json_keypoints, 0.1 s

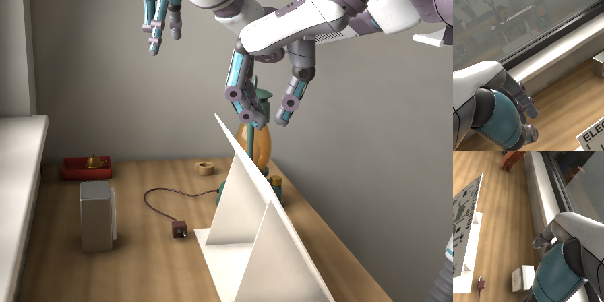R 581 -340 415, -8 -6 -100, 53 84 -9, 85, tips 21 -14 152, 22 129 153, 9 54 93. L 560 185 393, -5 -16 -99, -96 28 0, 10, tips 21 -43 153, 33 -73 155, 9 -73 154. Base. Camera 874 940 598, -30 -90 -30, -95 31 3
{"right": {"points": [590.4, -333.0, 534.9, 553.3, -384.4, 420.3, 608.9, -295.8, 410.7], "thumb": [21.4, -13.7, 151.8], "index": [21.6, 129.5, 152.7], "middle": [8.8, 54.0, 92.8]}, "left": {"points": [565.4, 204.8, 511.5, 545.4, 189.6, 393.2, 574.2, 181.1, 393.3], "thumb": [21.2, -43.0, 153.2], "index": [33.4, -73.4, 154.5], "middle": [8.9, -73.4, 154.1]}, "base": [0.0, 0.0, 0.000]}

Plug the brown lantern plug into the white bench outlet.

{"right": {"points": [595.5, -311.9, 510.2, 570.3, -374.4, 398.0, 605.1, -276.7, 384.5], "thumb": [21.5, -13.8, 151.8], "index": [22.1, 129.5, 152.9], "middle": [8.8, 54.0, 92.7]}, "left": {"points": [565.4, 204.9, 512.0, 545.5, 189.7, 393.7, 574.4, 181.1, 393.8], "thumb": [21.0, -43.0, 153.3], "index": [34.1, -73.1, 154.5], "middle": [8.8, -73.3, 154.0]}, "base": [0.1, 0.1, 0.000]}
